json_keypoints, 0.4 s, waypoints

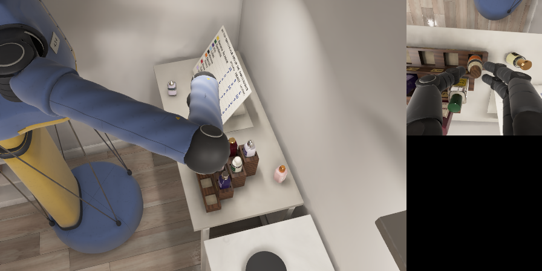R 585 -217 120, 0 0 -100, 0 100 0, 37, tips 0 -30 177, 15 29 178, -15 29 178. Base. Camera 383 -1058 1456, 14 54 -83, 97 -25 1
{"arm": {"points": [584.7, -216.6, 240.1, 584.9, -245.4, 120.2, 585.0, -188.8, 120.0], "thumb": [0.0, -30.1, 176.6], "index": [15.2, 29.3, 178.4], "middle": [-15.2, 28.6, 178.0]}, "base": [0.0, 0.0, 0.000]}

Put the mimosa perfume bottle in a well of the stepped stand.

{"arm": {"points": [584.4, -217.1, 280.0, 584.8, -245.6, 160.1, 585.0, -189.1, 160.0], "thumb": [0.0, -30.3, 176.5], "index": [15.2, 29.2, 178.4], "middle": [-15.2, 28.8, 177.9]}}
